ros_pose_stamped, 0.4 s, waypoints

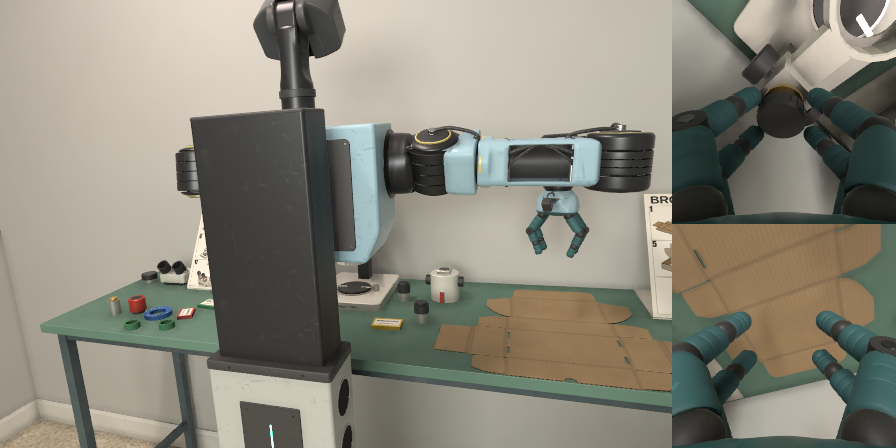R 378 -461 960, 0 0 -100, 34 94 0, 50, tips 19 -33 131, 19 33 131, -19 33 131, -19 -32 131. L 583 53 973, 12 0 -99, -69 72 -8, 35, tips 18 26 131, 19 -26 131, -19 -26 131, -19 26 131. Base. Camera -751 -347 1262, 92 33 -20, 32 -94 -7
right_pose: {position: {x: 0.3784, y: -0.4614, z: 0.9596}, orientation: {x: 0.171, y: 0.985, z: 0.001, w: 0.001}}
right_gripper: {position: 0.0496}
right_thumb: {thumb_x: 0.0186, thumb_y: -0.0330, thumb_z: 0.1308}
right_index: {index_x: 0.0186, index_y: 0.0328, index_z: 0.1311}
right_middle: {middle_x: -0.0186, middle_y: 0.0331, middle_z: 0.1308}
right_ring: {ring_x: -0.0186, ring_y: -0.0325, ring_z: 0.1307}
left_pose: {position: {x: 0.5832, y: 0.0530, z: 0.9729}, orientation: {x: -0.374, y: 0.926, z: -0.020, w: 0.056}}
left_gripper: {position: 0.0351}
left_thumb: {thumb_x: 0.0183, thumb_y: 0.0257, thumb_z: 0.1310}
left_index: {index_x: 0.0186, index_y: -0.0256, index_z: 0.1311}
left_middle: {middle_x: -0.0186, middle_y: -0.0257, middle_z: 0.1308}
left_ring: {ring_x: -0.0186, ring_y: 0.0257, ring_z: 0.1308}
base: {forward: 0.0000, left: 0.0000, turn_left: 0.000}

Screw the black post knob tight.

right_pose: {position: {x: 0.3785, y: -0.4615, z: 0.9595}, orientation: {x: 0.171, y: 0.985, z: 0.001, w: 0.001}}
right_gripper: {position: 0.0495}
right_thumb: {thumb_x: 0.0186, thumb_y: -0.0334, thumb_z: 0.1307}
right_index: {index_x: 0.0186, index_y: 0.0327, index_z: 0.1311}
right_middle: {middle_x: -0.0186, middle_y: 0.0328, middle_z: 0.1308}
right_ring: {ring_x: -0.0186, ring_y: -0.0334, ring_z: 0.1307}
left_pose: {position: {x: 0.5847, y: 0.0530, z: 0.9728}, orientation: {x: -0.700, y: 0.715, z: -0.005, w: 0.008}}
left_gripper: {position: 0.0295}
left_thumb: {thumb_x: 0.0183, thumb_y: 0.0207, thumb_z: 0.1310}
left_index: {index_x: 0.0186, index_y: -0.0205, index_z: 0.1311}
left_middle: {middle_x: -0.0186, middle_y: -0.0217, middle_z: 0.1308}
left_ring: {ring_x: -0.0186, ring_y: 0.0217, ring_z: 0.1308}
base: {forward: 0.0000, left: 0.0001, turn_left: 0.000}
